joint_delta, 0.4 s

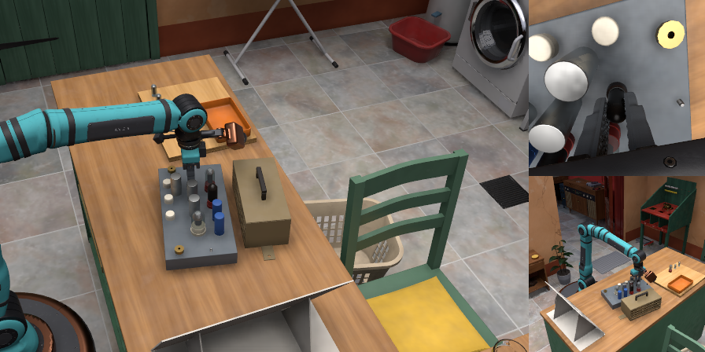R joints 7 2 99 0 79 20, 669 -75 88, 1 0 -100, 45 89 0, 17. Base. Camera -6 -1228 1312, 47 57 -67, 80 -60 5

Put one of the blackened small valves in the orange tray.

R499496473500530500492 B500500500
